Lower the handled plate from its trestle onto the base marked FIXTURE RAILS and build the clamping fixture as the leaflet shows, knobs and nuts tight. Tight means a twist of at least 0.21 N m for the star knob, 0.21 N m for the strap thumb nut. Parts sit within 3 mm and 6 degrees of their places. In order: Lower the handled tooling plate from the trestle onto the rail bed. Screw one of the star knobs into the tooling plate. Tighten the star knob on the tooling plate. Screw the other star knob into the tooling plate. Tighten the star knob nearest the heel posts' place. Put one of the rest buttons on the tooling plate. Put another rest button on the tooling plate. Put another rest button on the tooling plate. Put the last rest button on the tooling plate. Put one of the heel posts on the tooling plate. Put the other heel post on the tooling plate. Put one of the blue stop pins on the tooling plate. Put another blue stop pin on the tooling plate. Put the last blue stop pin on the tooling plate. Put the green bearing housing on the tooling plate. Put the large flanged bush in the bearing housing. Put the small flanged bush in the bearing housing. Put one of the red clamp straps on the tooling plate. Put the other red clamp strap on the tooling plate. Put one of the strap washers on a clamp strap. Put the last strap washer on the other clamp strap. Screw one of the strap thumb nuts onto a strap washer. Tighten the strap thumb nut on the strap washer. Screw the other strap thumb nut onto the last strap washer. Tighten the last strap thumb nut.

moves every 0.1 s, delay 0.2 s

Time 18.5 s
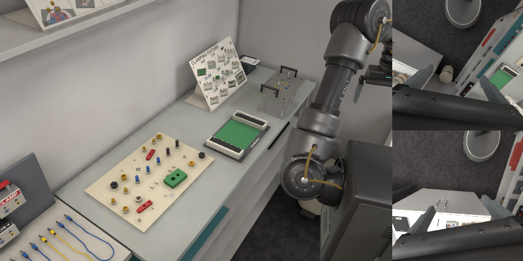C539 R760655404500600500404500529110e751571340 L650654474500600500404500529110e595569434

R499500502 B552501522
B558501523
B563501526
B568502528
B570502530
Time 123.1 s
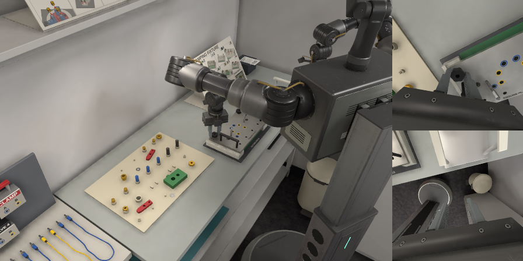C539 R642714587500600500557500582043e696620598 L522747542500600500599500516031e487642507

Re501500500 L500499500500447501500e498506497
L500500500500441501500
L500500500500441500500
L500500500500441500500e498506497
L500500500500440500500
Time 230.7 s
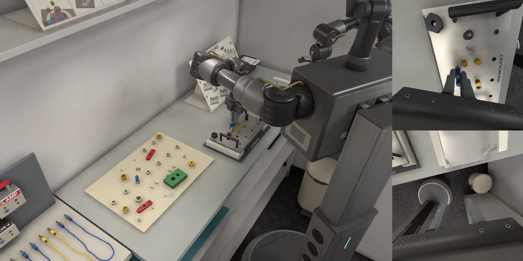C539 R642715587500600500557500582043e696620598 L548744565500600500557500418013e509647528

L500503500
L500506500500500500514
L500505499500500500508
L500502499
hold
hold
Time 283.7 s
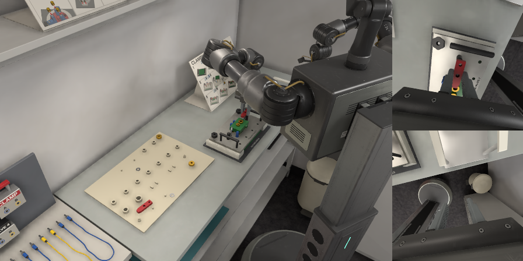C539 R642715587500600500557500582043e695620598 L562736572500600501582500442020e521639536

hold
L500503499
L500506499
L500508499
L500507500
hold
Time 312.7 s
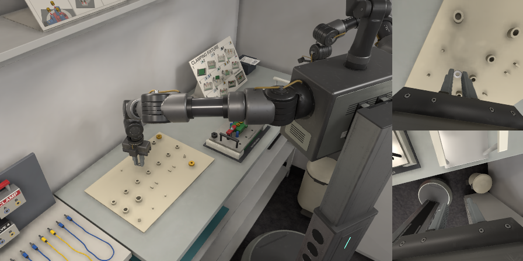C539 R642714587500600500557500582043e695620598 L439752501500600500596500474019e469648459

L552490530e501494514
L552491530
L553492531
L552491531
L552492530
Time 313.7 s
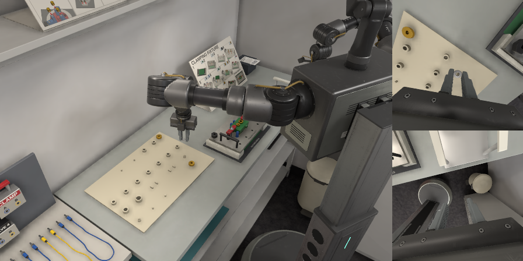C539 R642714587500600500557500582043e695620598 L489742530500600500597500474019e473643479

L553491531
L552491530
L553491531
L553492530e532495546
L553491530
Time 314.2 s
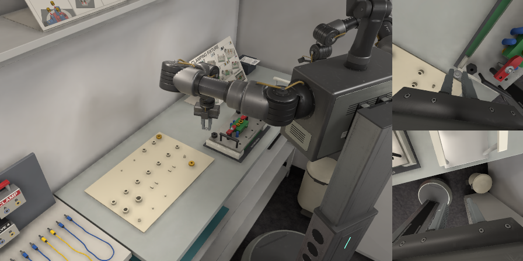C539 R642714587500600500557500582043e695620598 L515737545500600500597500474019e483642501

L553491530
L552491530e542489540
L552491530e544486538
L550491530e545490534
L544494525e538499526
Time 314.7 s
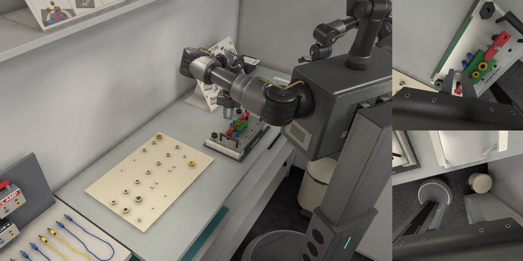C539 R642715587500600500557500582043e695620598 L542733560500600500597500474019e501639523

L534498519e531500519
L520504511
L508508505
L502507502
hold
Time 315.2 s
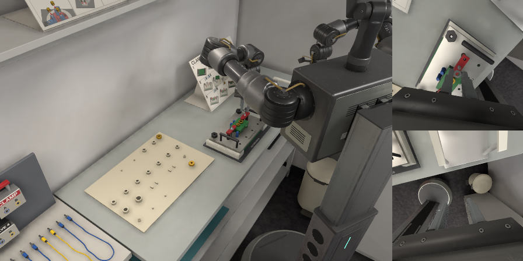C539 R642715587500600500557500582043e696620598 L561731571500600500596500474019e519637535

hold
hold
L500504499
L500508499
L500510500
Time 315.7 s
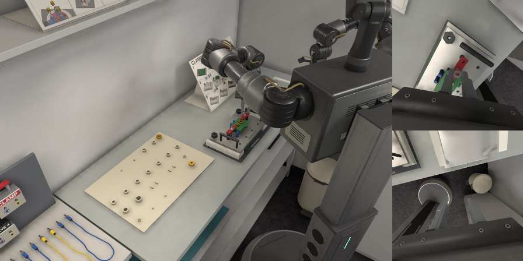C539 R642714587500600500557500582043e696620598 L562733572500600500596500474019e520639536

L499508500
L500505500
hold
hold
hold
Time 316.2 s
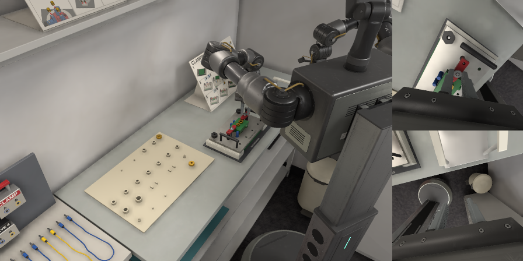C539 R642715587500600500557500582043e696620598 L562737572500600500597500474019e520641536

L500504499
L500506499500500500514
L500506500500500500508
L500502500
hold
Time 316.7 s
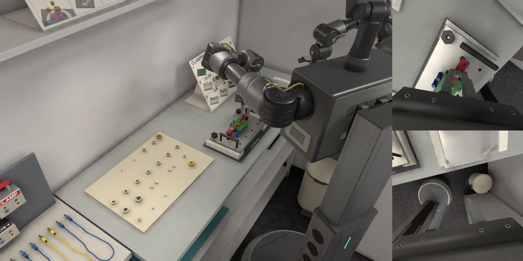C539 R642714587500600500557500582043e696620598 L562738572500600500596500474025e520642536

hold
hold
L499492500500499500500
L498485498500497500500
L491483490500493500500
L481488480500488500500
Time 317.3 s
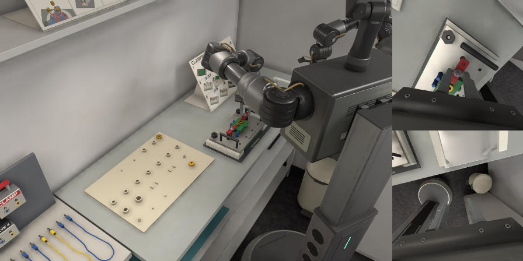C539 R642715587500600500557500582043e696620598 L561737572500600500597500475027e520642536

L470493470500482500500
L463497464500478500500
L459500460499476500500e456498467
L459500459500476499504e461489465
L459500458500475500500e462490462
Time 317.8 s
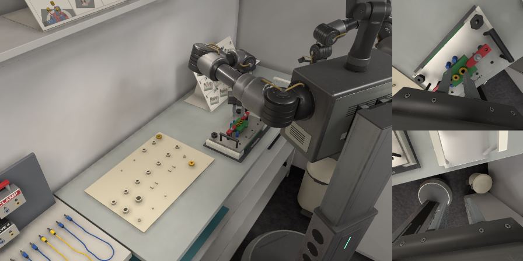C539 R642714587500600500557500582043e696620598 L549732559499600501600500501027e507639527

L460500458500475500500e462495458
L460503458499475500500e464501456
L459504459499476500500
L459507459499476500500
L459509460500476500506
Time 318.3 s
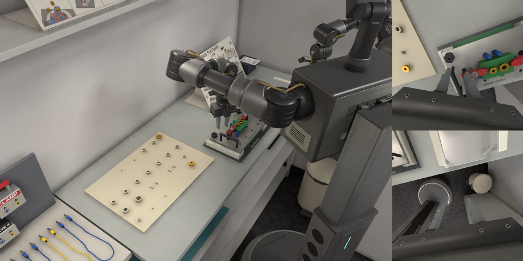C539 R642714587500600500557500582043e696620598 L529733539500600501590500543031e488637508

L460512460500476500500
L460514459500476500500
L461515460500476500500
L462516462500476500500e487507448
L467517467499480500500
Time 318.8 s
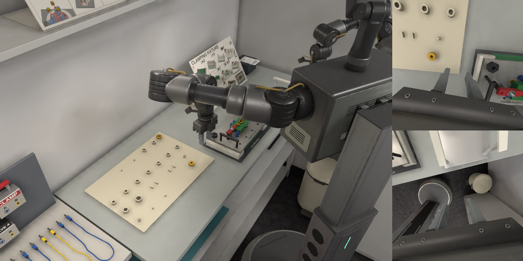C539 R642714587500600500557500582043e696620598 L509738519500600500565500576037e474641481

L473516474500484500500
L484516484
L493514493500497501500
L499509498
L500504500
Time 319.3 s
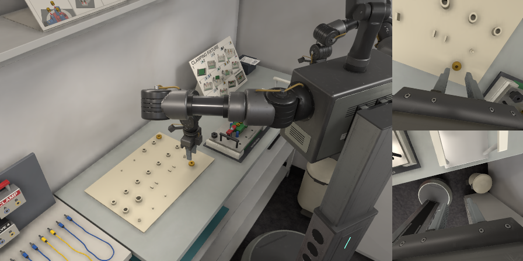C539 R642714587500600500557500582043e696621598 L495747506500600500542500591037e469645461

L500501500500500500500
hold
hold
L501510500
L501520500
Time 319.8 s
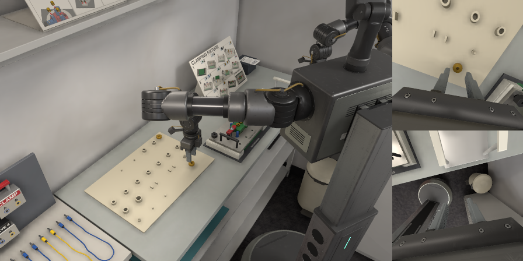C539 R642714587500600500557500582043e696621598 L495748505500600500542500591037e469647461

L501526499
L500523500
L500515500
hold
hold
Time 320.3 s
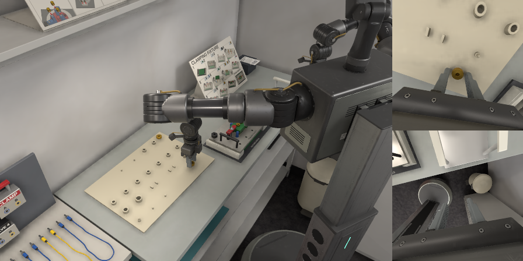C539 R642715587500600500557500582043e696621598 L495758505500600500542500591037e470651463

hold
L500500500500500500463
L500500500
hold
hold
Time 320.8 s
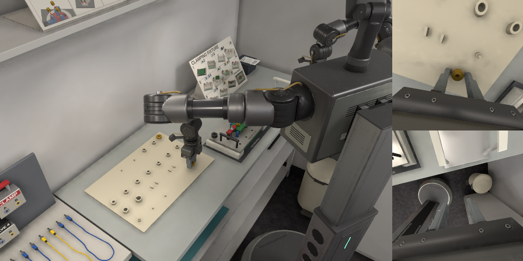C539 R642714587500600500557500582043e696621598 L495759505500600500542500591037e470652463

hold
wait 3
L500492500
L501484501500499500500
L506475505500493500500
L513472510500487500500e500484510
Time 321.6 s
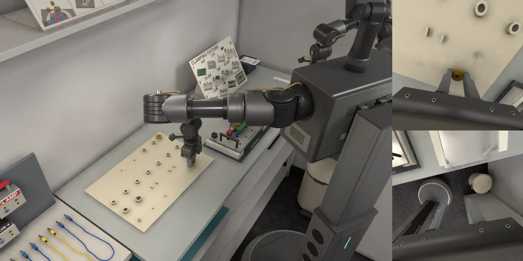C539 R642714587500600500557500582043e696621598 L495757505500600500542500591027e470652463

L524470519500478500500
L532471527500471500500
L537473532499466500500
L539475533499465499500
L540477533500465499500
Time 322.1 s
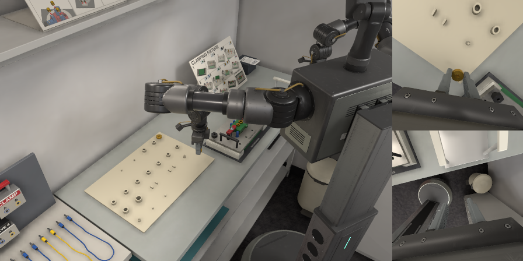C539 R642714587500600500557500582043e696620598 L506743514500600501510499599027e471645470

L540479532500465500500e519486549
L541482534500465500500
L541485535500466500500e530484553
L542489534500466500500e532484550
L539491533500468500500e533487545
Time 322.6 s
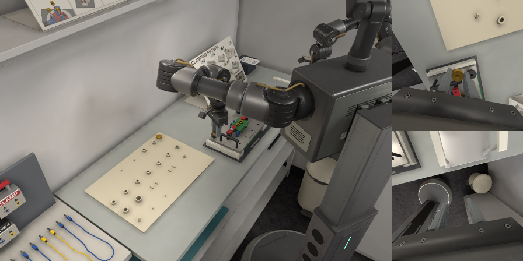C539 R642714587500600500557500582043e696620598 L525733530500600500452500588027e480639495

L533494527500474499500e528495534
L525497520500481499500
L515503511501489499500
L506508505
L501507501
